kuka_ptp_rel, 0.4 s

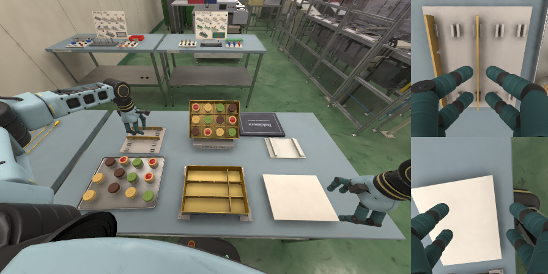R joints 86 94 -92 129 87 -85 -150, 347 -361 973, 0 0 -100, -100 -8 0, 70, tips 19 -43 131, 19 43 131, -19 43 131, -19 -43 131. L joints 102 69 -118 82 97 -75 24, 487 452 934, -1 -1 -100, -97 -23 1, 14, tips 19 15 131, 19 -15 131, -19 -15 131, -19 15 131. Torso joints 732. Base. Head 15 50. Camera 127 20 1428, 62 16 -77, 26 -97 0

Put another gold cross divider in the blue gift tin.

R: GRIP(69.3)
L: PTP_REL {A1 0.17, A2 0.04, A3 -0.30, A4 -0.19, A5 0.14, A6 0.12, A7 -0.28}
L: GRIP(14.1)
